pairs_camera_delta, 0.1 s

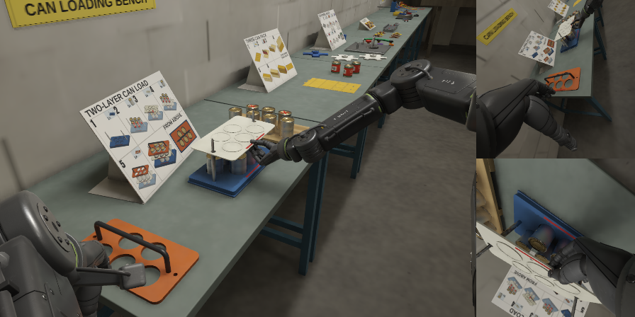R 46 -45 1045, -75 -49 45, -20 81 56, 0, tips 11 34 104, 19 44 105, 6 45 105, -8 36 47, -18 35 43. L -165 172 404, 1 87 49, 21 47 -86, 81, tips 13 10 103, 18 -89 104, 3 -90 105, -11 -90 102, -24 -88 86. Base. Camera 587, -1 -87 -49

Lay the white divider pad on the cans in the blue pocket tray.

R: position x=+0 y=+1 z=+2 rotation rx=+0.1 ry=+0.0 rz=+0.1 thumb thumb_x=+4 thumb_y=+31 thumb_z=-18 index index_x=-2 index_y=-11 index_z=-5 middle middle_x=-3 middle_y=-16 middle_z=-10 ring ring_x=+0 ring_y=+0 ring_z=+0 little little_x=+0 little_y=+0 little_z=+0 | L: position x=+0 y=+0 z=+0 | base forward=+0 left=+0 turn_left=+0.0
